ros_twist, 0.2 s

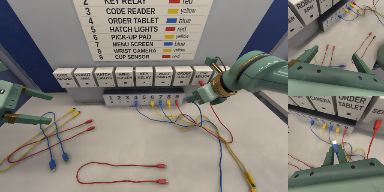R 461 -210 195, 45 26 -85, 49 -87 -1, 14. L 425 316 215, 29 -57 -77, -89 -45 0, 110. Base. Head -3 44. Camera 170 -4 502, 72 -4 -70, -5 -100 0

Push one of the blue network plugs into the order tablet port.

right_twist: {linear: {x: 0.080, y: 0.005, z: 0.007}, angular: {x: -0.02, y: 0.01, z: -0.75}}
right_gripper: {position: 0.000}
left_twist: {linear: {x: 0.000, y: 0.000, z: 0.000}, angular: {x: 0.00, y: 0.00, z: 0.00}}
left_gripper: {position: 0.110}
cmd_vel: {linear: {x: 0.000, y: 0.000}, angular: {z: 0.00}}
head: {pan: 0.00, tilt: 0.00}
